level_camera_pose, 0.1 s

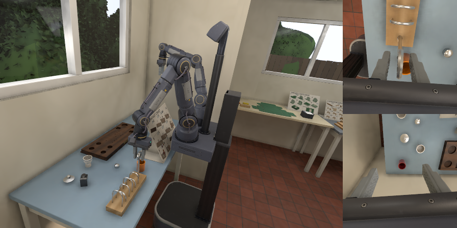R -65 259 1617, 0 100 0, -21 0 -98, 77. L -106 568 765, 0 100 0, -95 0 31, 33. Base. Camera 721, 4 37 93, 99 -11 0
R484565654500600500479500402077 L474642441500600500405500531033 B500500500

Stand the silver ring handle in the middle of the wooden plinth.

L474642441500600500405500531000
